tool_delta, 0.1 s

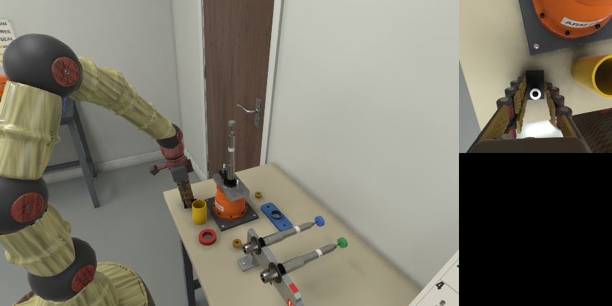R -146 656 761, 15 99 5, 28 0 -96, 29. Camera 1506, 1 51 86, 100 -2 0

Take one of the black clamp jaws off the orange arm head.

R500500502500500500514
